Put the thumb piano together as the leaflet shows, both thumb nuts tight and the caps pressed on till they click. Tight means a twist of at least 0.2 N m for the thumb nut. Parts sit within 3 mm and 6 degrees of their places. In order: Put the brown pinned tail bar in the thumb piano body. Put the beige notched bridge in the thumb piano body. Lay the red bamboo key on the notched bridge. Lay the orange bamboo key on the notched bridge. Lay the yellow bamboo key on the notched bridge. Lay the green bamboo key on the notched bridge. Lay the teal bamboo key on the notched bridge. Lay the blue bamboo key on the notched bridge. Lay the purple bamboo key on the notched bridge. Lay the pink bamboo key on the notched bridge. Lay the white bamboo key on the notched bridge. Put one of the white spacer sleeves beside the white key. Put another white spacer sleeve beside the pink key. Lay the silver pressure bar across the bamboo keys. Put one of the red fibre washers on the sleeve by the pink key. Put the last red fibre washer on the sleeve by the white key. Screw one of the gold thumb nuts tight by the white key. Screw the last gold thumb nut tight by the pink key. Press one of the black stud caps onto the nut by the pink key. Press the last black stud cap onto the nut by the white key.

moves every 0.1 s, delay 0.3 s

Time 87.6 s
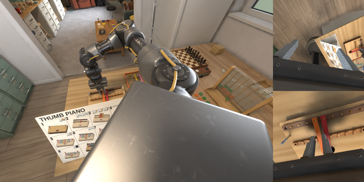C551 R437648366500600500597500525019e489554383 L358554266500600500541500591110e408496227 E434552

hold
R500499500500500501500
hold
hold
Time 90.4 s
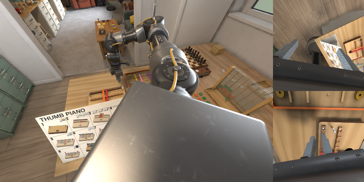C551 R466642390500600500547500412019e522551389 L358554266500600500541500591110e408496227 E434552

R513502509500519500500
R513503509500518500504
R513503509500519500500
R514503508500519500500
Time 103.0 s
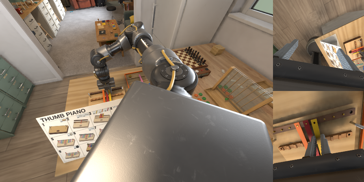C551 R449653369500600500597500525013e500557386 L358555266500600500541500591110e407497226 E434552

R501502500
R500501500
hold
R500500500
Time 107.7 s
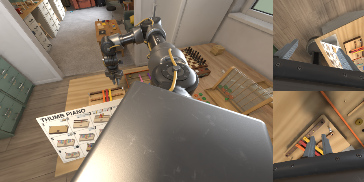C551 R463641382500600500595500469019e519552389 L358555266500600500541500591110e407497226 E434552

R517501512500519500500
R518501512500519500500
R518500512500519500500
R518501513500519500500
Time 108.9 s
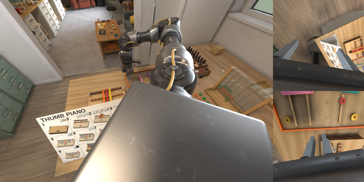C551 R485643398499600500541500409019e540552387 L358555266500600500541500591110e407497226 E434552

R520504511500518500500
R522504512500519500500
R523504512500519500500
R522504512500519500500
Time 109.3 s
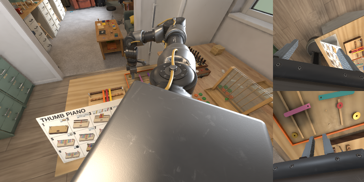C551 R493644402500600500514500401023e546551386 L358555266500600500541500591110e407497226 E434552

R522504511500519500500
R522505511500519500500
R522505511500519500500
R522505511500519500500
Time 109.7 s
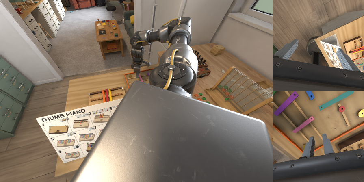C551 R503646407500600500486499401023e551551384 L358555266500600500541500591110e407497226 E434552

R522504511500518500504
R523504511501519500500e511502496
R523505511501519500500
R523504511500519500500
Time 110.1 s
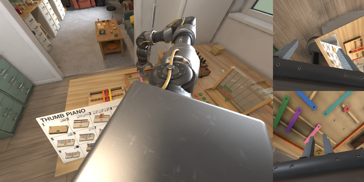C551 R511648412499600499463499407023e556550383 L358555266500600500541500591110e407497226 E434552

R522504511500519500500
R522503511500519500500
R522503511500519500500
R522504511500518500500
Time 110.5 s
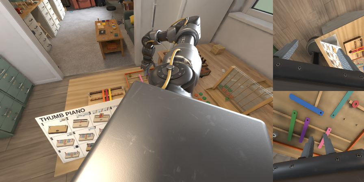C551 R521649417500600500436500423027e560549381 L358554266500600500541500591110e408496227 E434552

R523505511500519500500
R523505511500519500500
R522506512500519500505
R521508510500517499500
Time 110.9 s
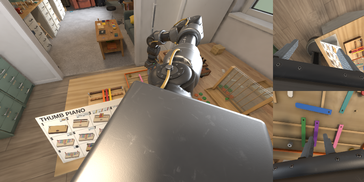C551 R531651422499600500417499444027e562549380 L358554266500600500541500591110e408496227 E434552

R518509509501515499500
R511512505501509500497
R505513502500504500500
R502509500500501500500
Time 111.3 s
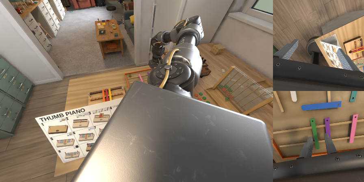C551 R539654426500600499406500465032e562549380 L358554266500600500541500591110e408496227 E434552

hold
hold
hold
hold
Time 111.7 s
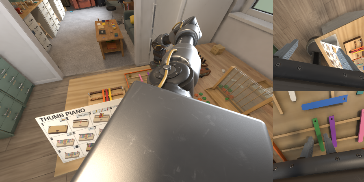C551 R542658427500600500404500473029e560551381 L358554266500600500541500591110e408496227 E434552

hold
R499502500500500500503
R499505500500500500496
R500508500
R500510500500500500492
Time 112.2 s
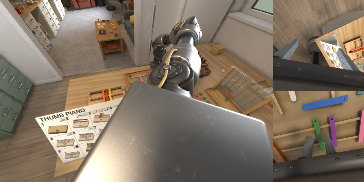C551 R542658427500600500404500473029e560551381 L358554266500600500541500591110e408496227 E434552

R500510500
R499508500
R499506500
R500504500
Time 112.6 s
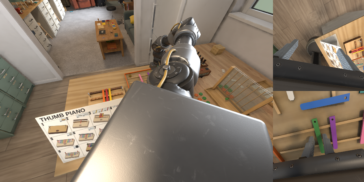C551 R542661427500600500404500473024e558552382 L358554266500600500541500591110e408496227 E434552

hold
hold
hold
R500500500500500500495
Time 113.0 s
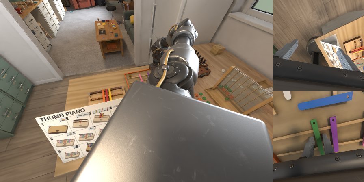C551 R542664427500600500404500473024e556553382 L358554266500600500541500591110e408496227 E434552

R500501500
hold
hold
hold
hold
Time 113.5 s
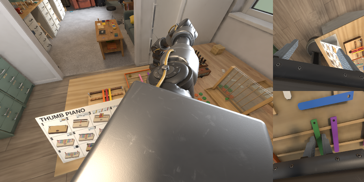C551 R542665428500600500404500473019e556553382 L358554266500600500541500591110e408496227 E434552

hold
R499500500500500500481
hold
hold
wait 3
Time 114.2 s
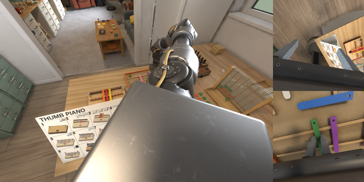C551 R542665428500600500404500473013e555553382 L358554266500600500541500591110e408496227 E434552

R500489499
R499479498500499500500
R493473495500494500500
R484473492500489500500
R480479490500485500500
R478486488500482500500
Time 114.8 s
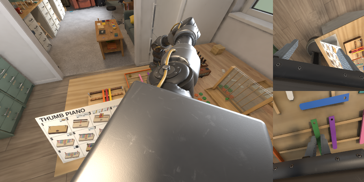C551 R541660427500600500404500472013e558551381 L358554266500600500541500591110e408496226 E434552

R477492488499481500500
R476494488499482500500
R476494488500482500500
R477494488500482500500
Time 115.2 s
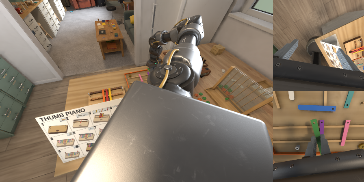C551 R533652423500600501413500450013e562549380 L358554266500600500541500591110e408496227 E434552

R478494488500482500500
R478495488500481500500
R478495488500481500500
R477495488500482500500
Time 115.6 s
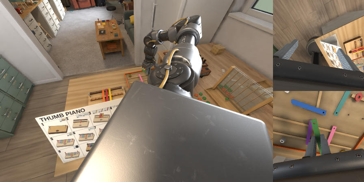C551 R523649418500600500429500429013e561549381 L358554266500600500541500591110e408496227 E434552

R477494488499482500500
R477495488499482500500
R477495489500482500500
R476494488500482500500
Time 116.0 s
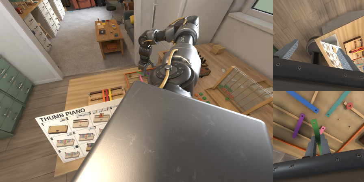C551 R514647413500600500451500413013e558549382 L358554266500600500541500591110e408496227 E434552

R476493488500482500500
R477494488500482500500
R476495488500481500500
R476495488500481500500
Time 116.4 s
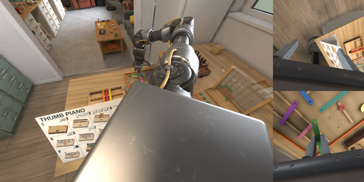C551 R504645408500600500475500403013e554550383 L358554266500600500541500591110e408496227 E434552

R477495488500482500500
R478496488500482500500
R477497487500482500500
R478498487500482500500e482500505
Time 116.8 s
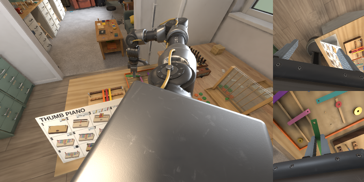C551 R495643404500600500499500400013e548551385 L358554266500600500541500591110e408496227 E434552

R477498487500482500500
R478498488500483500500
R487499492500489500500
hold
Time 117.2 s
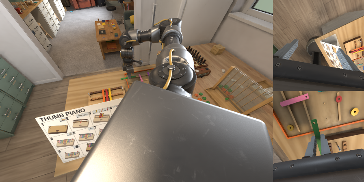C551 R485641398500600500529500404013e541552387 L358554266500600500541500591110e408496227 E434552

R500500499
hold
hold
hold
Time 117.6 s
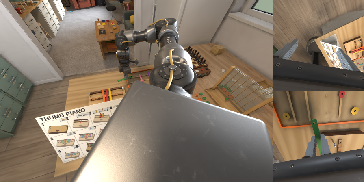C551 R480641396500600500541500409013e536553388 L358554266500600500541500591110e408496227 E434552

R490499494500492500500
R481499488500485500500
R477499485500482500500
R478500485500482500500
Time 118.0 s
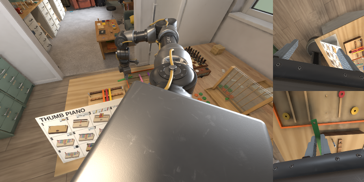C551 R480641395500600500541500409013e536553388 L358554266500600500541500591110e408496227 E434552

R478500486500481500500
R479500486500482500500e478498501
R479500486500482500500e477494501
R479499486500481500500e476493501
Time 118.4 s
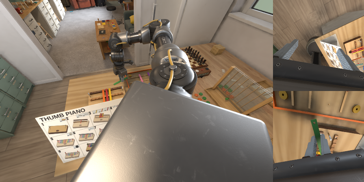C551 R470641389500600500564500423013e529554389 L358554266500600500541500591110e408496227 E434552

R478499485500481500500e475494500 Le501501501
R477499485500482500500e474495499
R477500486500482500500
R478501486500482500500
